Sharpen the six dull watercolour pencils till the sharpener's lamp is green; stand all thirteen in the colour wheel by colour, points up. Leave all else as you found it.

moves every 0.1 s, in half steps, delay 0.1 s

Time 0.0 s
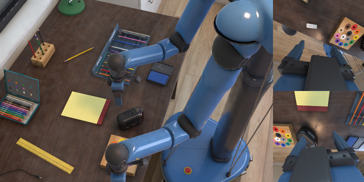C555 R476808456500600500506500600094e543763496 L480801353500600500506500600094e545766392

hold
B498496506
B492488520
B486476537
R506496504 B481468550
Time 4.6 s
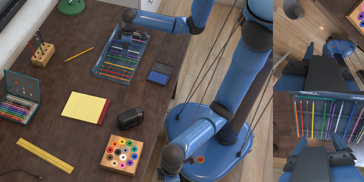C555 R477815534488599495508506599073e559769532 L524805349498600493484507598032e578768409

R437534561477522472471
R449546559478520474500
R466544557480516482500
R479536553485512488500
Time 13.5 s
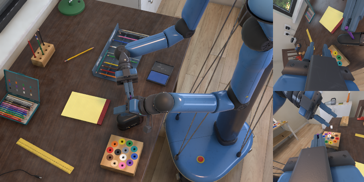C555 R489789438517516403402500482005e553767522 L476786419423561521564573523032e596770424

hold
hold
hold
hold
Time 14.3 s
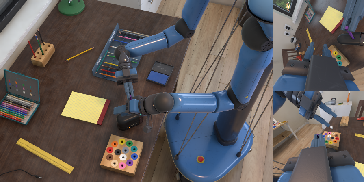C555 R489789438517516403402500482005e553767522 L476786419423561521564573523032e596770425

hold
hold
hold
hold
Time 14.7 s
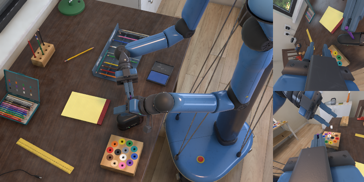C555 R489789438517516403402500482005e553767522 L476786419423561521564573523032e596770425

R501492502
R501476502
R500456500
R498440501499500498500
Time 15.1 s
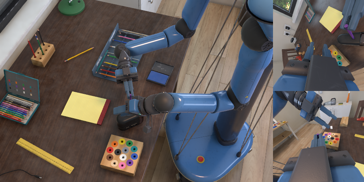C555 R489783438517517403402500483005e554768522 L476786419423561521564573523032e596770424

R493436505500504487500
R483442511499510475500
R471458515499516458500 L500500504504500499500
R461474521498520443500 L500500511508498499500
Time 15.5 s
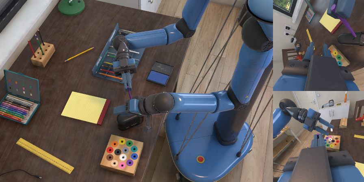C555 R485772440513514402402519490005e553768523 L476786419424561522564573524032e596770424

R457486527496522437500 L499498520515496501500
R458496530495524436500 L498498530523496500500
R457506533498524437500 L497498539532494499500
R456512537498524437500 L498496548540492500500
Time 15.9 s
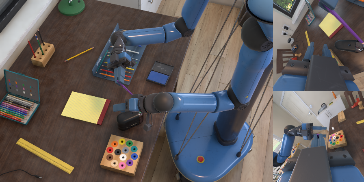C555 R476771447501508400422563504005e553767525 L475785426423557529564567538032e597770425

R456518542498524437500 L497494550544490499500
R460524547498524437500 L497492550546490498500
R459526549499526439500 L496488548548490497500
R459528551499526439500 L498488546549490495500
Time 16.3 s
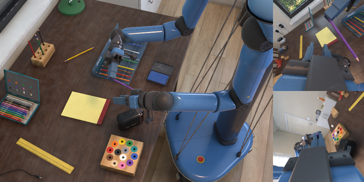C555 R466776457486509401462591514005e553768527 L475783437421546541560548564032e599770425

R459532551498524437500 L497488544549490495500
R459534551496524437500 L495488544547490493500
R461536551497526439500 L494486543547490493500
R461538551497526439500 L496484540548490493500
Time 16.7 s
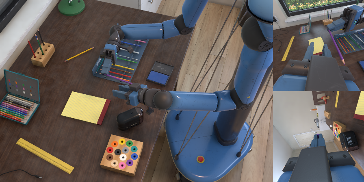C555 R457784468474516405511598514005e552768529 L474781447419533549556518581032e600770424

R462536552496526437500 L496482540548490493500
R462532552495526440500 L493482539548492491500
R465528545495524446500 L494482541548494491500
R473522536494520455500 L490482542546494492500
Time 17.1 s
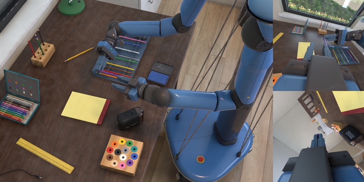C555 R449791479466526410555584504005e549767531 L472776455418520553550483585032e600770424

R478516527496514467500 L485488540540494492500
R485510516499510479500 L479492535530496493500
R492504507 L473496531518498496500
R500500500501504497500 L469500526
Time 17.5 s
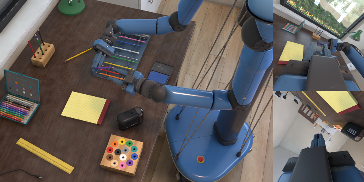C555 R446794484465530411568573497005e546766532 L467775463416512554546460580032e596770423

L473502520
L481504513
hold
hold
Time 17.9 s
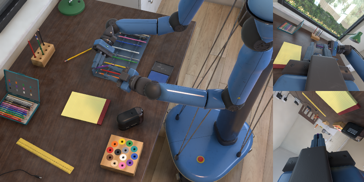C555 R446794484464530412569573497005e546766531 L463775466416512554546460580032e592770424

hold
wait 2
R499500498 L509498495
L521496488
L535492479
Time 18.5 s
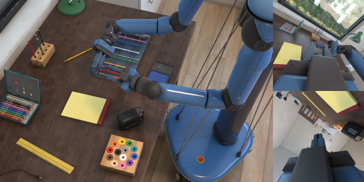C555 R446794484464530412568573497005e546766531 L465775465417512554546461580032e594770424

L543490473
L539492485496496500500
L527492505491490499500
L517492517487486500500
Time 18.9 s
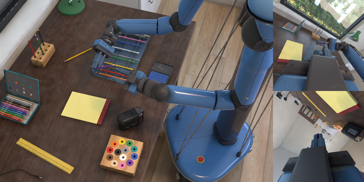C555 R446793483464530412568573497005e547766531 L473773462415514551544462582032e603770422

L511492524487486500500
L509492524487488500500
L506492521490488502500
L494494517492492503500
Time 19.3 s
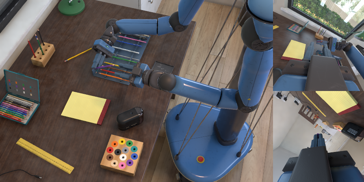C555 R446794484464530412568573497005e547766531 L475772467411518541535471589032e604769420

L483498517494494502500
L470506517
L461510516
L464506513
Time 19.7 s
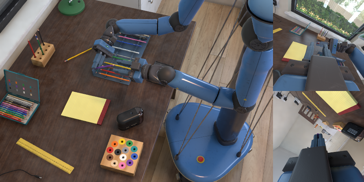C555 R446794484464530412568573497005e547766531 L471772470409518537532474591032e598770422

L474504512
L488502507
hold
hold
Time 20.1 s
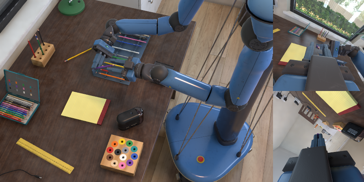C555 R446794484464530412568573497005e547766531 L466773473409518537532474591032e594770423

hold
hold
L500500500500500500468
hold
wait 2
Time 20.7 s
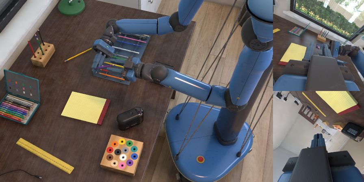C555 R446794484464530412568573497005e546766531 L466773472409518537532474591032e594770423

hold
hold
hold
hold
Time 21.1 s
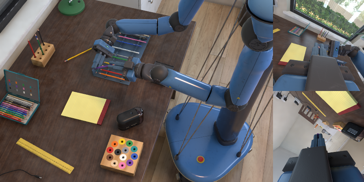C555 R446794484464530412569573497005e546766531 L466773472409517537532474591006e594770423

R500498500501500502514
R500498500501500502511 L500500500499500498500
hold
hold
R501500502 L502498499
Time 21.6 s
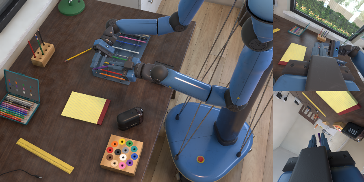C555 R446793484464530412568573497016e547766531 L466773472409518537532474591006e594770423

R505496509 L506494493
R513494519502498499500 L511490483499498498500
R525508523513494501500 L511492460497494491500
R539524520527488505500 L506498436496488482500
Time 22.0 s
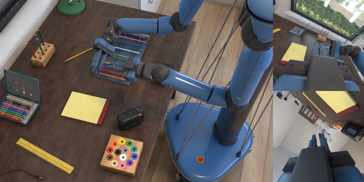C555 R448793486465532412568573499016e549767532 L467772470409520536530474592006e596770422

R547540512541484508500 L503504409497480474500
R549550512552480508500 L503506388496474467500
R547552519558480506500 L514506377497470463500
R545550528558480506500 L526508375498466460500
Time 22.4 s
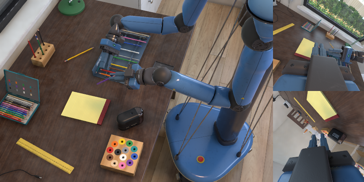C555 R458802490473558423562571533016e555768531 L468773449411540521510472595006e597770423

R545548535558480506500 L534512379499464462500
R545546541559482504500 L540518383499462462500
R548546544558482502500 L544524383500462460500
R549546546558482502500 L548528386499462458500
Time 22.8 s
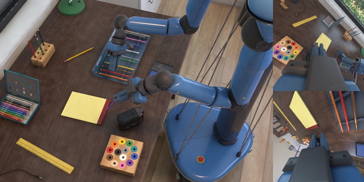C555 R468813498479586453552551569016e561769529 L476776422424564499477474594006e594770424

R548548550558480502500 L552538391496462455500
R547550551556480501500 L554544397496462455500
R541542547547482500500 L550542411497466458500
R534532539538484499500 L544538428497474463500
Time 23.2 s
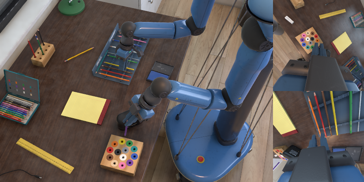C555 R479824509483598489540517590016e568770529 L488785399451585480446488583006e586770422

R522520526527488499500 L531528450499482473500
R512512515517492500500 L519516472498490484500
L510508488499496492500
L503502497499498496500
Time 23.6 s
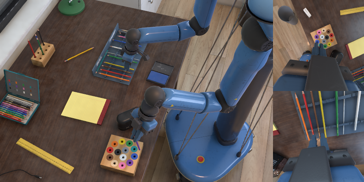C555 R483828514483598506532500595016e571770529 L494790389469592475436499577006e582770421

R502498499
L498498501
R500500500
hold
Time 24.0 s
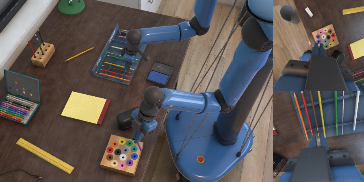C555 R483828514483598506532500595016e571770529 L494790389470592474435500576006e582769421

hold
hold
R500512500 L491500493497500503500
R499526498 L481502484495500508500
R499538496 L467506474492500512500
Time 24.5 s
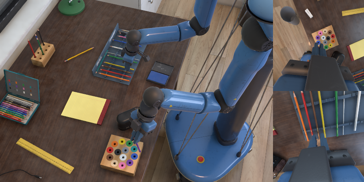C555 R483831514483598506532500595016e570770529 L492790388468591472435500576006e581769421

R499544496 L461510470490500512500
R499538498 L471514479493500509500
R500526500 L488518490496500506500
L499520496
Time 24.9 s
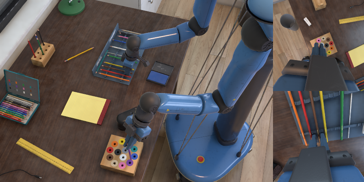C555 R483839513484598506532500595016e570770529 L485793383462587468435500576006e581769421

L502520499
L503520501
R500500500 L502524499
L499528498
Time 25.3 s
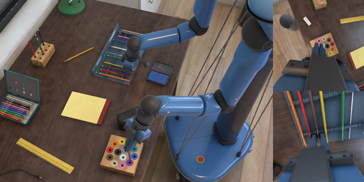C555 R483839514483598506532500595016e570770529 L485798383461586467435500576006e583770421

L502540499
L503552501
R497502497502500499484 L503558501
L503550501
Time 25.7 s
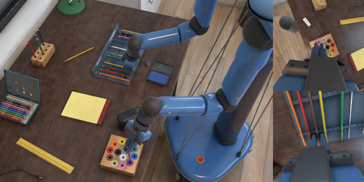C555 R483839514483598506532500595016e570770529 L485802383460585466435500576007e584770421

R497500497
hold
hold
hold
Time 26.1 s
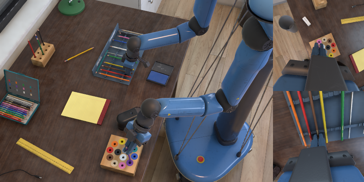C555 R483839514483598506532500595006e569770529 L485802382459584465435500576006e584770422

hold
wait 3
R495500498
hold
hold
